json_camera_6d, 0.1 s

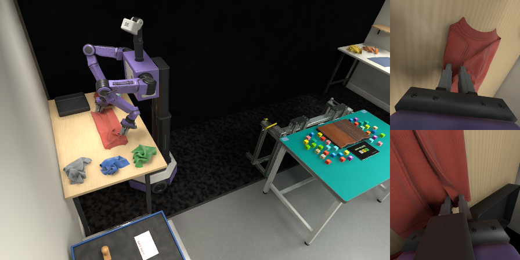R -830 -160 2221, -51 78 37, -73 -16 -66, 20. L -564 27 2031, -51 78 37, -73 -17 -66, 20. Base. Camera 2219, 8 -75 -65
{"right": {"position": [-0.830, -0.160, 2.221], "rotation": [0.455, 0.608, -0.651, -0.730, -0.163, -0.663], "gripper": 0.020}, "left": {"position": [-0.564, 0.027, 2.031], "rotation": [0.452, 0.609, -0.652, -0.730, -0.168, -0.663], "gripper": 0.020}, "base": [0.000, 0.000, 0.000]}

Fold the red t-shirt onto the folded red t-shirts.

{"right": {"position": [-0.830, -0.161, 2.220], "rotation": [0.455, 0.608, -0.651, -0.740, -0.148, -0.656], "gripper": 0.020}, "left": {"position": [-0.564, 0.026, 2.031], "rotation": [0.453, 0.610, -0.650, -0.728, -0.168, -0.664], "gripper": 0.020}, "base": [0.000, 0.000, -0.001]}
